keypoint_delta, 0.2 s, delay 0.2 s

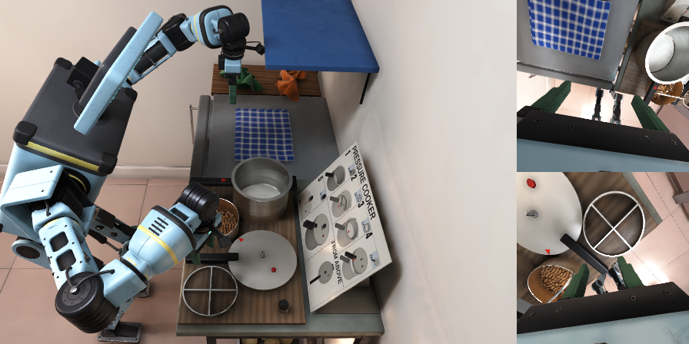R -98 944 619, 0 100 0, -51 0 -86, 52. L -42 763 1112, 0 100 0, 3 0 -100, 110. Base. Camera 1954, 4 71 70, 100 -5 0

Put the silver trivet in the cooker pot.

R520557449515499495485499506 L500500500 B500500500
